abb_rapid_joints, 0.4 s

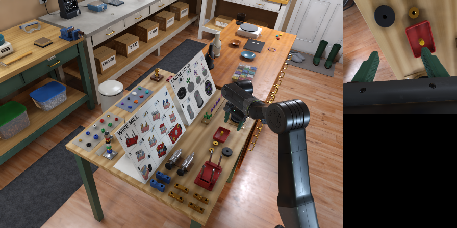R joints 21 47 58 0 75 64, 612 -282 160, 0 0 -100, 100 8 0, 70. Torso joints 478. Base. Camera 98 585 1064, 56 -49 -67, -62 -78 5
MoveAbsJ [21.1,47.1,58.1,0.2,74.9,64.0], vmax, fine, tool0;
g_MoveTo 70.2;
Set_torso [477.9];
Set_base [0.0,0.0,0.0];

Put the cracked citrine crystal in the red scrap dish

Stop;
